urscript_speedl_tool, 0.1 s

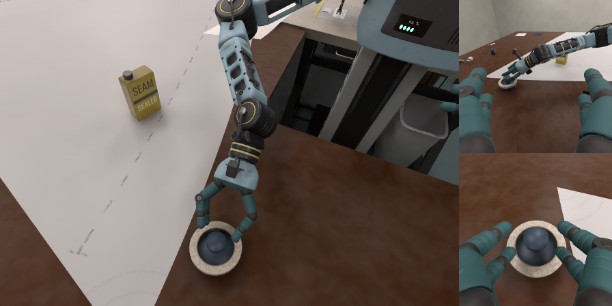R 2 505 198, -30 53 -79, -94 0 35, 53, tips 19 -36 131, 19 34 131, -19 34 131, -19 -34 131. L 391 302 291, -98 13 15, 16 5 99, 112, tips 19 66 131, 19 -66 131, -19 -66 131, -19 66 131. Camera 1363, 3 80 60, 100 -4 0

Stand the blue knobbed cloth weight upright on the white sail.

speedl(in_tool([-0.008, 0.002, 0.064, 0.00, 0.00, 0.00]), a=5) # right
rq_move(137) # right
set_thumb([0.000, 0.000, 0.000]) # right
set_index([0.000, 0.000, 0.000]) # right
set_middle([0.000, 0.000, 0.000]) # right
set_ring([0.000, 0.000, 0.000]) # right
speedl(in_tool([0.000, 0.000, 0.000, 0.00, 0.00, 0.00]), a=5) # left
rq_move(0) # left
set_thumb([0.000, 0.000, 0.000]) # left
set_index([0.000, 0.000, 0.000]) # left
set_middle([0.000, 0.000, 0.000]) # left
set_ring([0.000, 0.000, 0.000]) # left
